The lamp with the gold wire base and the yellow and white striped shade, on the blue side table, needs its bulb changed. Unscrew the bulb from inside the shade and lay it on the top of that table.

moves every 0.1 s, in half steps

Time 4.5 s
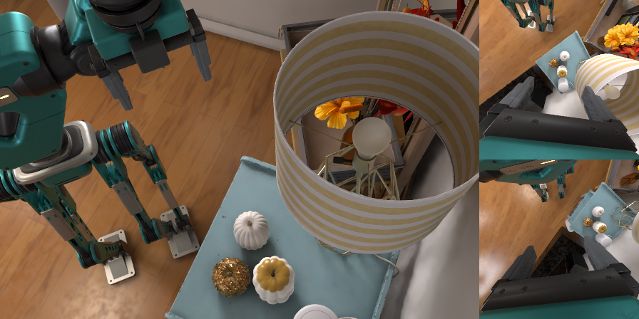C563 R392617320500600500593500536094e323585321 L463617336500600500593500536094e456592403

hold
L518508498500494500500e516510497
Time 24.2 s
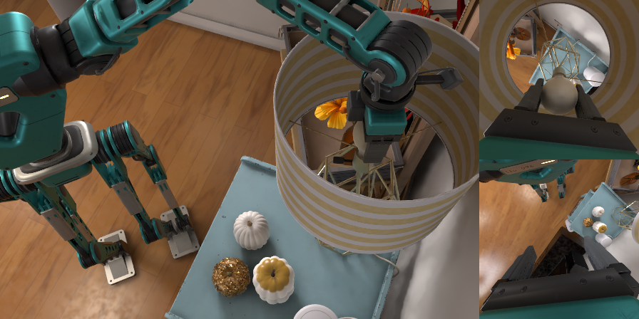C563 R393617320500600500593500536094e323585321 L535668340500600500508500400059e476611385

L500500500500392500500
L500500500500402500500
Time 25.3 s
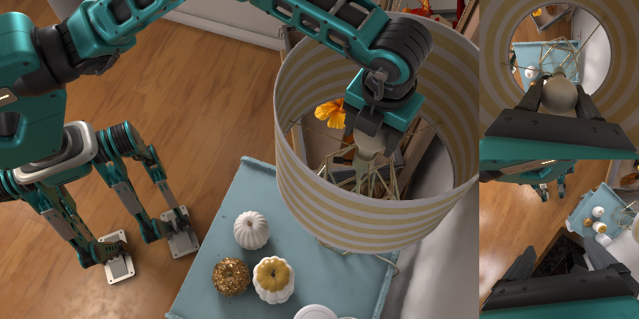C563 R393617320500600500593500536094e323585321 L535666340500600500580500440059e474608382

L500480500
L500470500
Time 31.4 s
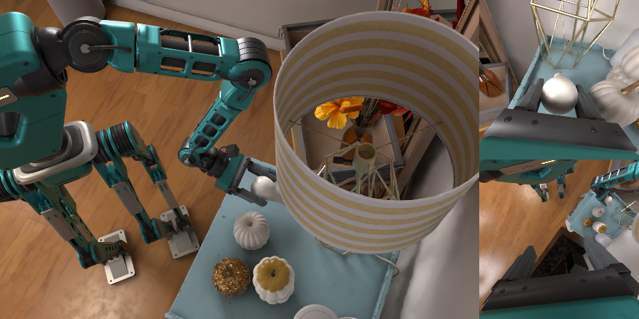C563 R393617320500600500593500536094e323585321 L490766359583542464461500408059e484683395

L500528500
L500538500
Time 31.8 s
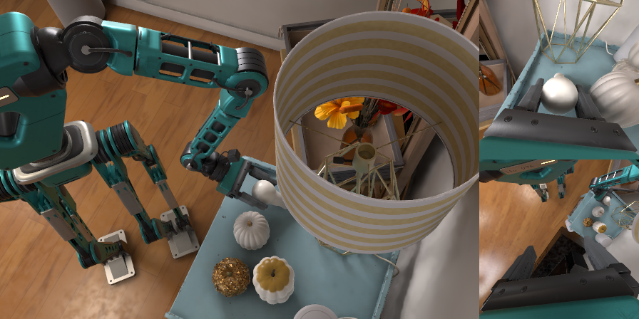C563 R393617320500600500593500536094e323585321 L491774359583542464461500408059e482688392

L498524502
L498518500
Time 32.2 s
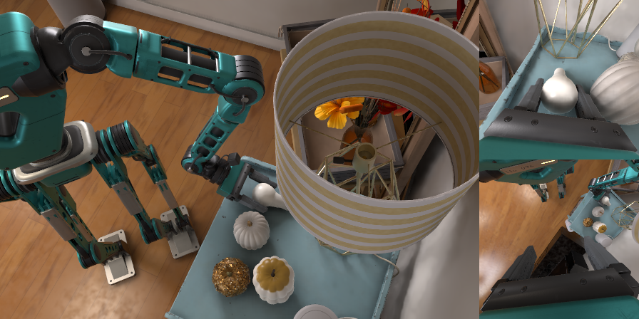C563 R393617320500600500593500536094e323585321 L490778359583542464461500408059e480691391

hold
hold
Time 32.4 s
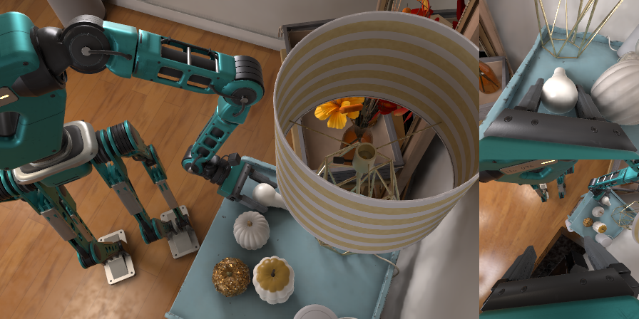C563 R392617320500600500593500536094e323585321 L490778359584542464461500408059e480692391

L500502500500500502516
hold
hold
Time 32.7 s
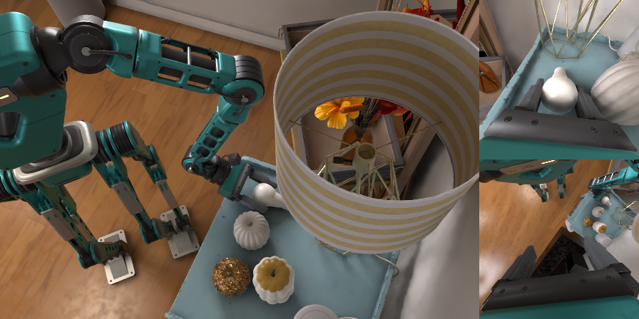C563 R392617320500600500593500536094e323585321 L490778359583542464461500408062e480692391

hold
L500500500
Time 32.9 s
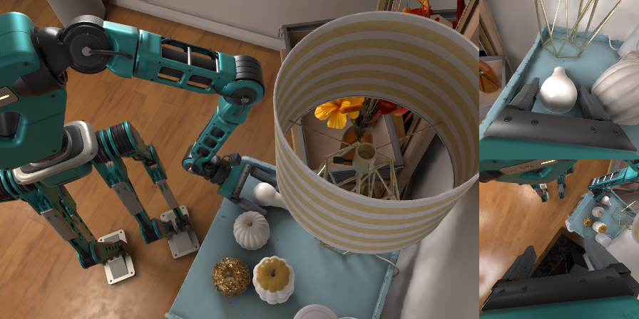C563 R393617320500600500593500536094e323585321 L490778359583542464461500408075e480692391

hold
hold
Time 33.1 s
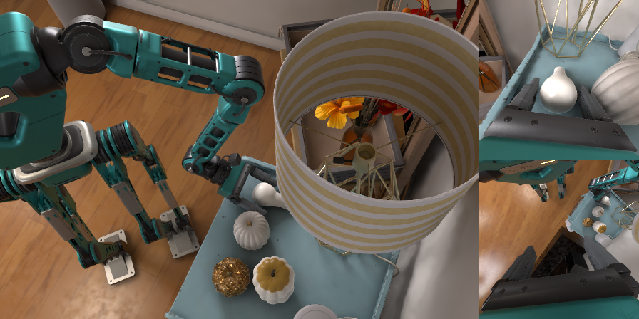C563 R392617320500600500593500536094e323585321 L490778359583542464461500408075e480692391

L498488500
L494468501
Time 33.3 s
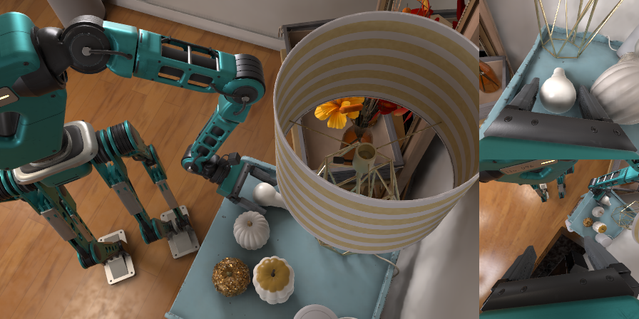C563 R393617320500600500593500536094e323585321 L490776359583542464461500408075e481691391

L493446504
L489428504
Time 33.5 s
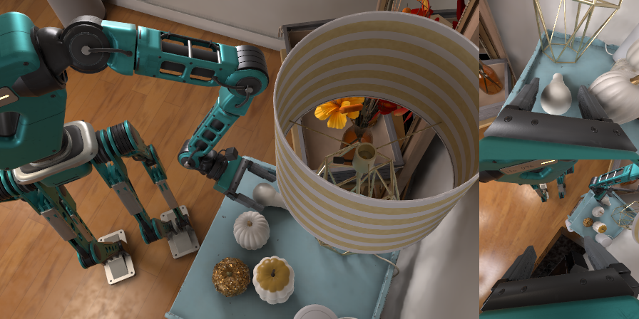C563 R393617320500600500593500536094e323585321 L489769360583543464461500408075e483687393

L485420507
L481416508
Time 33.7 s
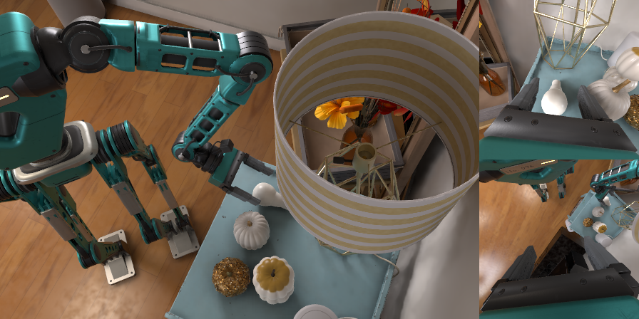C563 R393617320500600500593500536094e323585321 L487760361583543464461500408075e485682397

L483422508
L485436507
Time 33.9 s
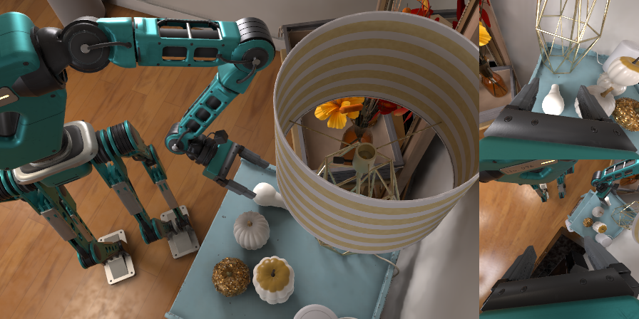C563 R392617320500600500593500536094e323585321 L485752362583543464461500408075e486676401

L490458502
L496482501
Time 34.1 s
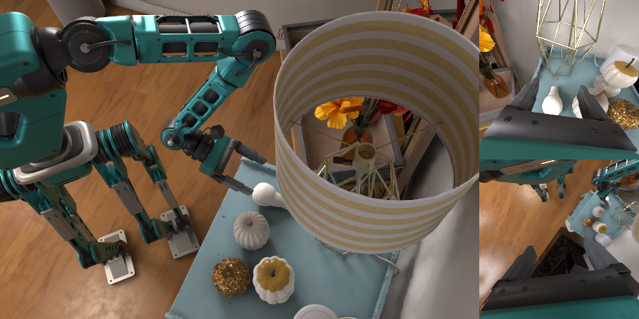C563 R392617320500600500593500536094e323585321 L484748362583543464461500408075e486674403

hold
hold
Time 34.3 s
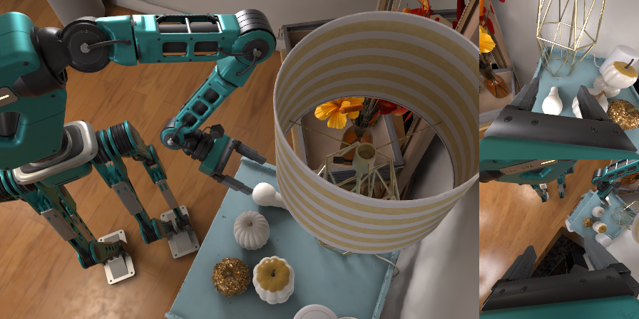C563 R393617320500600500593500536094e323585321 L484748362583543464461500408075e486673404

hold
hold
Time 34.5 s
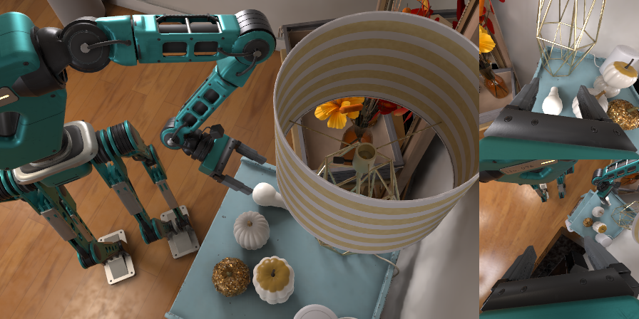C563 R393617320500600500593500536094e323585321 L484748362583542464461500408075e486673403

hold
hold
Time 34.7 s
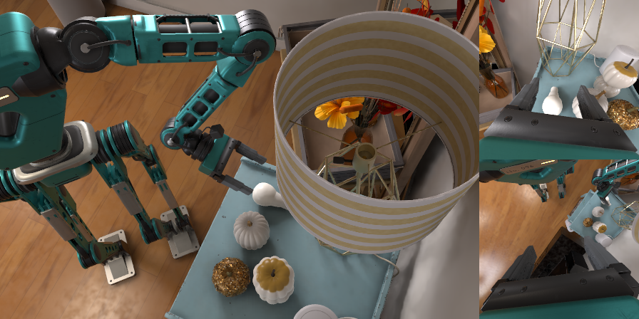C563 R393617320500600500593500536094e323585321 L484748362583542464461500408075e486673403

hold
hold
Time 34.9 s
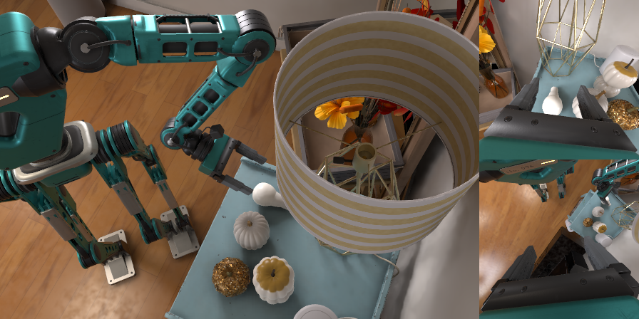C563 R393617320500600500593500536094e323585321 L484748362583542464461500408075e486673403

done
